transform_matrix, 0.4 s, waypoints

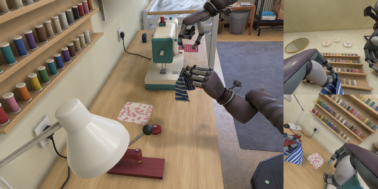R 680 -82 310, 20 8 -98, 95 22 22, 15, tips 15 19 139, 15 65 141, 7 35 80, -9 32 70, -22 31 63. L 685 81 278, 89 -45 9, -12 -41 -90, 0, tips 13 -34 140, 15 -46 142, 7 -37 65, -9 -36 58, -23 -35 52. Camera 677 841 674, 20 -81 -55, -98 -19 -8
right matrix: -0.229 0.952 0.202 0.680 0.973 0.217 0.083 -0.082 0.035 0.216 -0.976 0.310; gripper: 0.015; thumb: 0.015 0.019 0.139; index: 0.015 0.065 0.141; middle: 0.007 0.035 0.080; ring: -0.009 0.032 0.070; little: -0.022 0.031 0.063
left matrix: -0.445 -0.123 0.887 0.685 -0.789 -0.414 -0.453 0.081 0.423 -0.902 0.087 0.278; gripper: 0.000; thumb: 0.013 -0.034 0.140; index: 0.015 -0.046 0.142; middle: 0.007 -0.037 0.065; ring: -0.009 -0.036 0.058; little: -0.023 -0.035 0.052

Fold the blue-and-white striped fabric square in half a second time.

right matrix: -0.395 0.826 0.401 0.650 0.918 0.334 0.216 -0.088 0.044 0.453 -0.890 0.260; gripper: 0.016; thumb: 0.015 0.020 0.140; index: 0.015 0.065 0.140; middle: 0.007 0.035 0.079; ring: -0.009 0.033 0.069
left matrix: -0.405 -0.378 0.833 0.681 -0.880 -0.084 -0.467 0.092 0.246 -0.922 -0.299 0.286; thumb: 0.016 -0.047 0.137; index: 0.017 -0.034 0.136; middle: 0.007 -0.037 0.066
